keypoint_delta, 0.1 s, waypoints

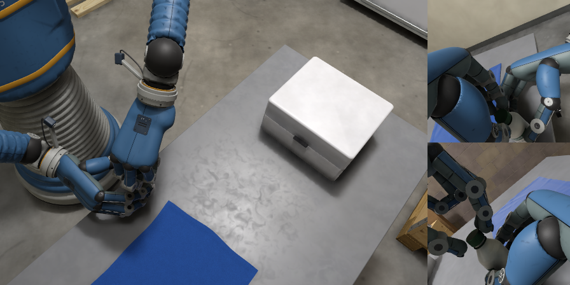R -161 914 409, 89 34 29, 31 0 -95, 46, tips 26 38 198, 37 110 199, 7 111 200, -22 106 193. L -152 832 410, 0 100 1, 35 -1 94, 31, tips 26 -46 198, 42 -103 200, 11 -103 199, -18 -65 106. Camera 993, 4 86 51, 100 -5 0

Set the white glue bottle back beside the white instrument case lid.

R500500501505499486496500512t500518496i500491498m500494499r500499500 L500500501478500506521499491t500500500i500499500r500500499
